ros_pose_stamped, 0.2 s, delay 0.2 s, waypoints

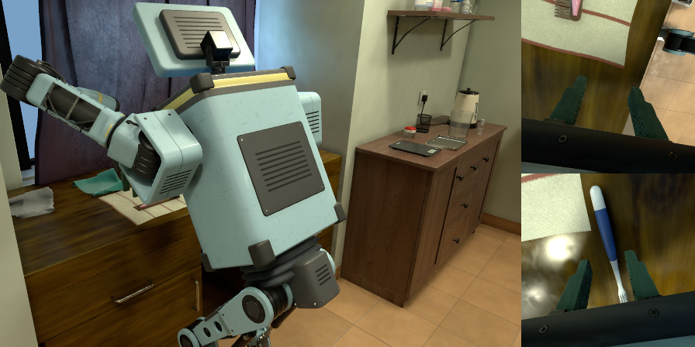R 642 -157 811, 0 0 -100, 100 10 0, 40. L 373 154 874, 1 1 -100, -100 2 -1, 50. Base. Camera -731 745 1399, 63 -69 -36, -73 -69 4
right_pose: {position: {x: 0.6422, y: -0.1569, z: 0.8107}, orientation: {x: 0.672, y: 0.741, z: 0.000, w: 0.001}}
right_gripper: {position: 0.0399}
left_pose: {position: {x: 0.3728, y: 0.1538, z: 0.8742}, orientation: {x: -0.701, y: 0.713, z: -0.001, w: 0.005}}
left_gripper: {position: 0.0501}
base: {forward: 0.0000, left: 0.0000, turn_left: 0.000}

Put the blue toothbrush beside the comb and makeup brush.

right_pose: {position: {x: 0.6425, y: -0.1535, z: 0.7824}, orientation: {x: 0.672, y: 0.740, z: 0.000, w: 0.002}}
right_gripper: {position: 0.0359}
left_pose: {position: {x: 0.3728, y: 0.1540, z: 0.8742}, orientation: {x: -0.701, y: 0.713, z: 0.000, w: 0.004}}
base: {forward: 0.0000, left: 0.0001, turn_left: 0.000}
